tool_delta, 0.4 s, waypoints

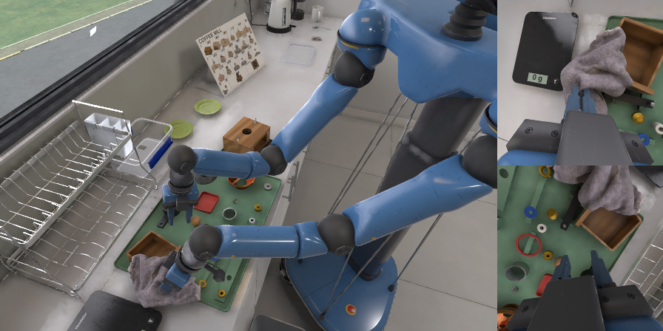R -202 779 536, -15 98 -15, -94 -19 -29, 40. L -206 806 345, -51 85 -7, 28 25 93, 8. Base. Camera 1737, 1 71 70, 100 -1 0

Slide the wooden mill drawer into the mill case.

R515516516510499469497 L498496500500500500500 B500500500
